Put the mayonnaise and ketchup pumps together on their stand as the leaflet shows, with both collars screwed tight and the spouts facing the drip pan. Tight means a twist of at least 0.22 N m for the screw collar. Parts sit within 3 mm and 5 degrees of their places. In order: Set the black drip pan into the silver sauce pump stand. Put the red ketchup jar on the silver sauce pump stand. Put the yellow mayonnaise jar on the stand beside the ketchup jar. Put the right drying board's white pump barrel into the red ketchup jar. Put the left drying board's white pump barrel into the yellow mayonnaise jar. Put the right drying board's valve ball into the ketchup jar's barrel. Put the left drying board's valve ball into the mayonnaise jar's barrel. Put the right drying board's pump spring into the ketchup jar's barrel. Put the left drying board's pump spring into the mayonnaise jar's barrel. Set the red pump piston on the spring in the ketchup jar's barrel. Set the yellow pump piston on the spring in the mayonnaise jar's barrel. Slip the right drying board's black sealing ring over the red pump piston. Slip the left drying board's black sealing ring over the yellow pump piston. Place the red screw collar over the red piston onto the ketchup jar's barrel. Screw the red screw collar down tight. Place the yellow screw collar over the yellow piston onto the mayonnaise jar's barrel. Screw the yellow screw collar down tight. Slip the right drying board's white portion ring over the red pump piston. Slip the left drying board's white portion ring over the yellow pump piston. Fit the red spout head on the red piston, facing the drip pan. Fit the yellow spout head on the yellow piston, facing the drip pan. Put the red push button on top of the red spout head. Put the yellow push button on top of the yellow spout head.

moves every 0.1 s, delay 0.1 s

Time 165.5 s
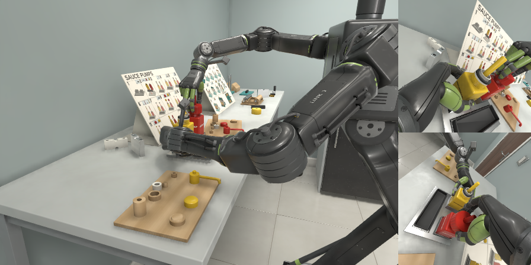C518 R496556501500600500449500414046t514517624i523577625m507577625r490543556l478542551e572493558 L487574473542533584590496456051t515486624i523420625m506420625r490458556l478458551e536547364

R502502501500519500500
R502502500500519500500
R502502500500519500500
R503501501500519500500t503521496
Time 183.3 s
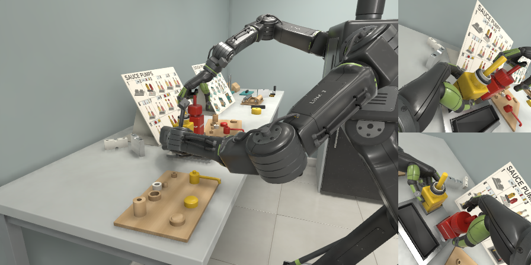C518 R497556501500600500403500478077t515501624i524592625m506593625r490540566l478539560e574484558 L486574473542533584590497456051t515486624i523420625m506420626r490457556l478458551e536547364

R501498500500468501500
R501499500500468500500e500532509
R501500501500467500500
R501500501500465500500
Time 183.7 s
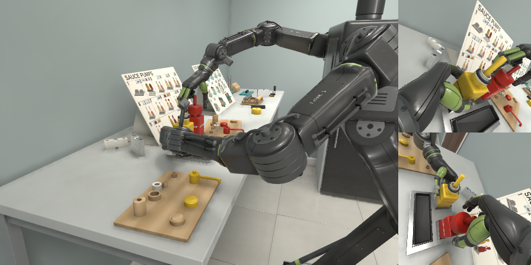C518 R497556501500600500424500435077t515501624i524592625m506593625r490540566l478539560e574495561 L487574473542533584590497456051t515486624i523420625m506419626r490457556l478458551e536546364

R501499500500465500500
R502500499500465500500
R502500499500465501500
R501499499500464501500e479511477
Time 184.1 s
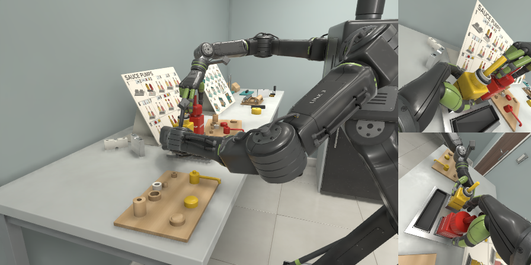C518 R497556501500600500465500406077t515501624i524592625m506593625r490540566l478539560e569504557 L486574473542533584590497456051t515486624i523420625m507420626r490457556l478458551e536546364

R501499500500465500500e476506471
R501499500500466500500e476504468
R501499500500470500500
R502499500501476500500t500505500i500495500m500495500
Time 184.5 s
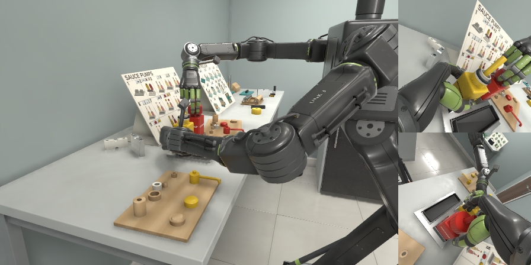C518 R496557501500600499515499401077t515501624i524592625m506593625r490540566l478539560e560506545 L486574473543532584590497456051t515486624i523420625m507420626r490457556l478458551e536547364

R502499500501482500500i500497500m500497500 Lt501479496
R501499500501487500500t500505500i500494500m500495500
Rt500505500i500494500m500495500
R500498501t500505500m500495500
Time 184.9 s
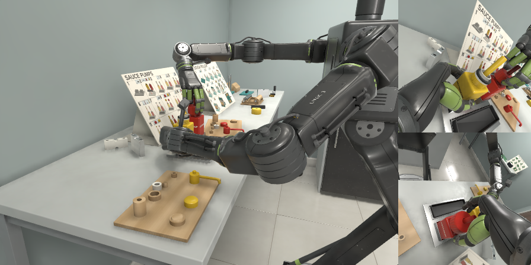C518 R496557501500600500539500408067t515506624i524588625m506588625r490540566l478539560e556507538 L486574473543533584590497456051t515486624i523420625m507420626r490457556l478458551e536547364

R501498502500500501500t500503500i500498500m500499500
Rt501507500i500497500m500497500r500500498l501500499
R502499500500500500500t500510500i500488500m500489500r500499500l501500500
Rt500511500i500488500m500488500
